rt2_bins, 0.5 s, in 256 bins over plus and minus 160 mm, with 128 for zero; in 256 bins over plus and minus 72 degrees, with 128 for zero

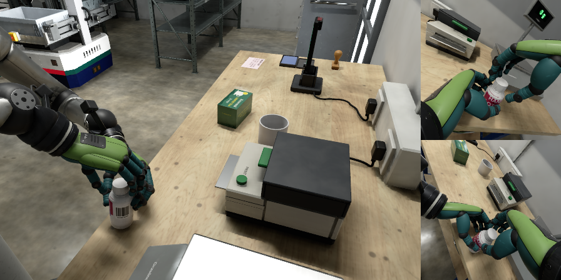R 493 102 104, 0 0 -100, 80 60 0, 41, tips 16 21 124, 21 76 125, 4 78 125, -12 79 121, -27 75 109. L 495 103 59, 24 -90 -38, -97 -26 0, 40, tips 15 -19 125, 21 -75 125, 4 -73 125, -12 -68 122, -28 -69 109. Camera 804 -209 502, -28 75 -59, 94 34 -1

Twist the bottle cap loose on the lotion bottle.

0 128 128 138 128 128 105 94 128 117 128 128 137 129 128 136 129 128 136 128 128 137 128 128 128 128 128 128 128 145 126 138 130 129 123 129 128 124 129 128 127 128 128 126 128
